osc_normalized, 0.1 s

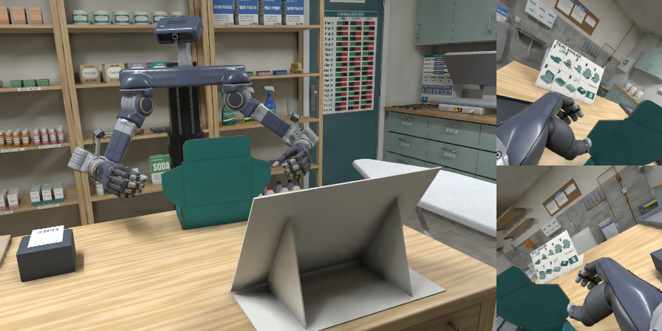R 625 -231 1031, 24 92 -31, 97 -22 10, 40, tips 15 20 124, 21 75 126, 4 74 126, -12 75 122, -28 78 110. L 633 195 1029, 27 -90 -34, -96 -26 -8, 40, tips 15 -19 125, 21 -74 125, 4 -75 125, -13 -75 122, -27 -77 109. Base. Camera 1783 -248 1347, -93 27 -25, 29 96 -3

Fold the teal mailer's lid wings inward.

[0.042, 0.080, -0.001, 0.011, 0.009, -0.010, 0.17, 0.000, 0.000, 0.000, 0.000, 0.000, 0.000, 0.000, 0.000, 0.000, 0.000, 0.000, 0.000, 0.000, 0.000, 0.000, 0.022, -0.057, 0.002, -0.020, 0.003, 0.004, 0.16, 0.000, 0.000, 0.000, 0.000, 0.000, 0.000, 0.000, 0.000, 0.000, 0.000, 0.000, 0.000, 0.000, 0.000, 0.000, 0.000, 0.000, 0.000]
